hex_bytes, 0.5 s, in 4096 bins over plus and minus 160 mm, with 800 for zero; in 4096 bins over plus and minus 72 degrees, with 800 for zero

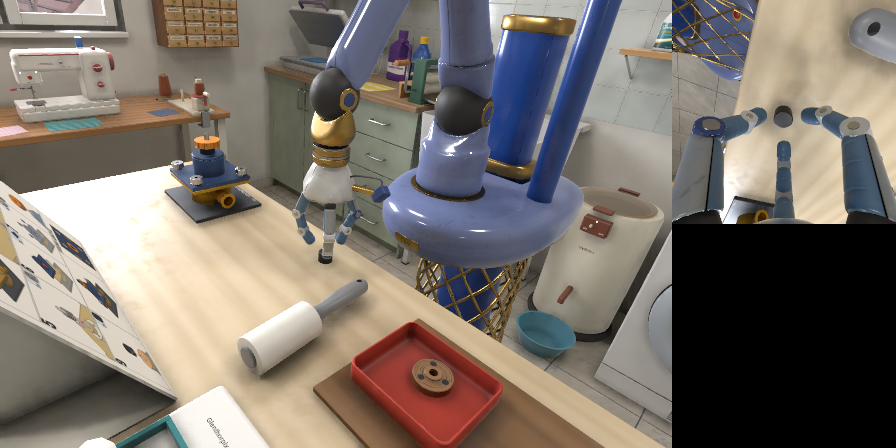R 6 370 611, 0 100 0, -83 0 -56, 45, tips 0 -31 146, 26 15 146, -27 15 146. Base. Camera 410, 3 48 88, 100 -6 0

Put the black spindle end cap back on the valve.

7FB7FF8E7800800800CB48007E682083B82182C7CC82D821800800800
